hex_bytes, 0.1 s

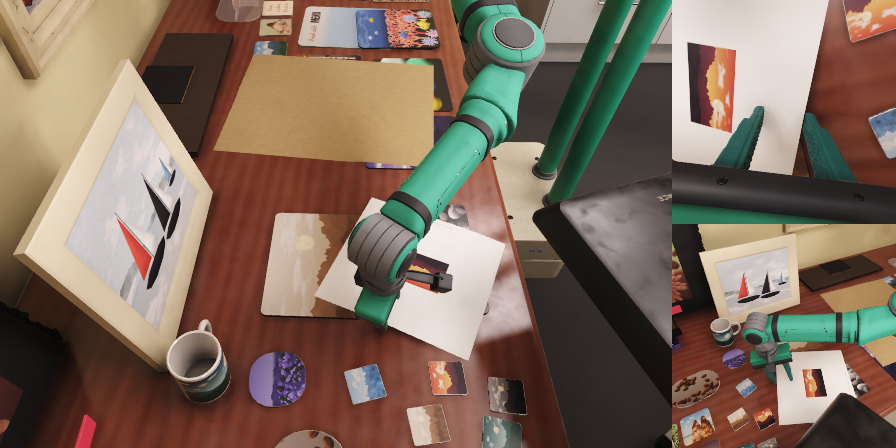R 90 773 455, 11 96 24, -41 26 -87, 51. Camera 799, 0 76 65, 100 0 0

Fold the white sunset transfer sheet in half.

8037CC7D088680D7F99A0
